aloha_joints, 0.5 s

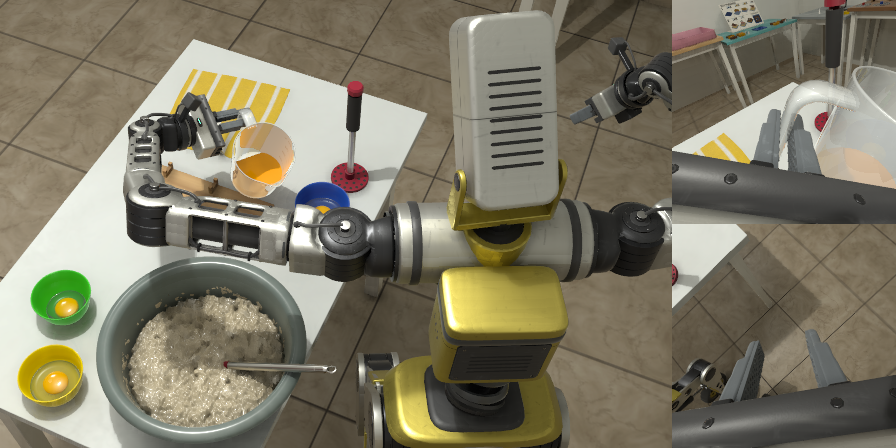R joints 87 79 -70 124 -88 73 13, 423 -265 257, 43 29 -85, 55 -84 0, 44. L joints 96 81 -120 75 4 66 -133, 475 390 198, 47 -85 -22, -85 -37 -38, 9. Torso joints 327. Base. Camera -686 296 1403, 60 -5 -80, -4 -100 3
[1.677, 1.407, -2.103, 1.309, 0.062, 1.145, -2.315, 0.09, 1.511, 1.384, -1.225, 2.166, -1.531, 1.279, 0.221, 0.40, 0.327, 0.000, 0.000, 0.000]

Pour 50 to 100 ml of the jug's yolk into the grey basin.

[1.745, 1.727, -1.958, 1.427, -0.147, 1.418, -2.472, 0.00, 1.511, 1.385, -1.225, 2.167, -1.532, 1.279, 0.221, 0.40, 0.327, 0.000, 0.000, 0.000]
